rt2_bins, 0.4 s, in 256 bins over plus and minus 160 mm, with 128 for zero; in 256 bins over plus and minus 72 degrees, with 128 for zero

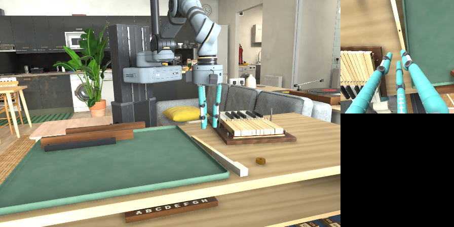R 629 -220 81, 0 0 -100, 4 -100 0, 31. Base. Camera 1149 -894 303, -71 68 -21, 70 72 -4

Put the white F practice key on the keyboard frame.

0 132 116 118 127 128 99 193 128 128 128
